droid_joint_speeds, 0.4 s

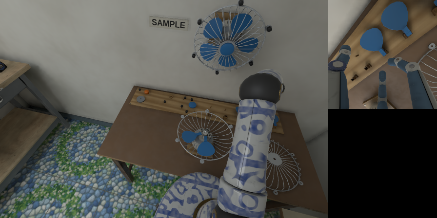R joints -1 53 -33 82 44 48 116, 623 -173 857, 19 3 -98, -94 -28 -19, 71, tips 0 -85 146, 20 11 147, -20 12 146. Torso joints 529. Base. Camera 14 168 1548, 61 14 -78, 23 -97 0

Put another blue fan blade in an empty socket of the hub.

[0.01, 0.28, -0.01, -0.23, 0.22, -0.13, 0.54, 0.50, 0.000, 0.000, 0.000, 0.000, 0.000, 0.000, 0.000, 0.000, 0.000, 0.000, 0.000, 0.000, 0.000]
